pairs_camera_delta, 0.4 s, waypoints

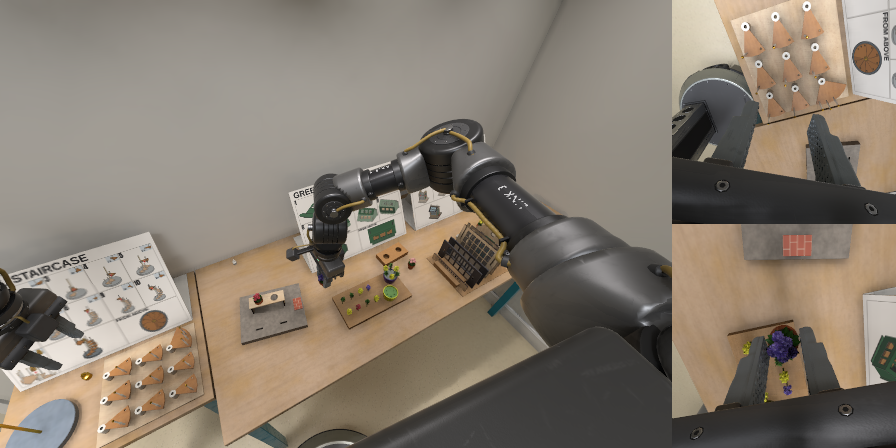R -34 151 729, -9 69 72, -47 -66 58, 28. L -501 228 479, 0 70 72, 4 -71 70, 44. Base. Head -20 46. Camera 796, 0 -70 -72

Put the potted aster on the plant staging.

R: position x=-116 y=+14 z=+24 rotation rx=-2.7 ry=+15.1 rz=+25.5 grip=-6 | L: position x=+0 y=+0 z=+0 | base forward=+0 left=+0 turn_left=+0.0
